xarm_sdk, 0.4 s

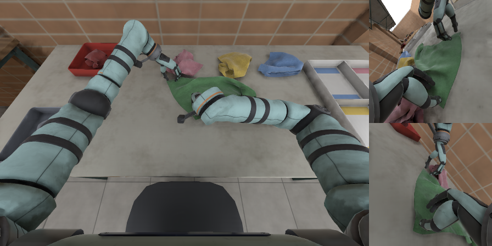R 468 -43 28, 5 0 -100, 99 11 5, 27, tips 12 19 104, 17 59 105, 3 59 105. L 639 59 27, -1 -5 -100, 8 100 -5, 26, tips 13 -20 104, 18 -58 105, 3 -59 105. Base. Head 0 49. Camera 195 0 445, 46 0 -89, 0 -100 0
right.set_servo_cartesian([468.5, -42.7, 27.7, 177.1, 0.1, 96.2])
right.set_gripper_position(283)
right.move_thumb(12.4, 19.5, 104.2)
right.move_index(17.5, 59.2, 105.1)
right.move_middle(3.2, 58.7, 104.9)
left.set_servo_cartesian([639.1, 59.4, 26.7, -177.1, -0.1, 175.3])
left.set_gripper_position(274)
left.move_thumb(12.6, -19.9, 104.3)
left.move_index(18.2, -58.3, 105.4)
left.move_middle(3.2, -58.6, 105.4)
base.move(0.0, 0.0, 0.0)
head.move(0.0, 48.7)

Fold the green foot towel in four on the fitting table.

right.set_servo_cartesian([469.0, -43.9, 27.0, 177.1, 0.1, 96.2])
right.set_gripper_position(289)
right.move_thumb(12.5, 18.7, 104.2)
right.move_index(17.4, 59.3, 105.0)
right.move_middle(3.2, 58.4, 104.9)
left.set_servo_cartesian([639.2, 57.2, 27.8, -177.1, -0.1, 175.3])
left.set_gripper_position(275)
left.move_thumb(12.8, -19.6, 104.3)
left.move_index(18.1, -58.4, 105.4)
left.move_middle(3.2, -58.7, 105.4)
base.move(0.1, -0.1, 0.0)
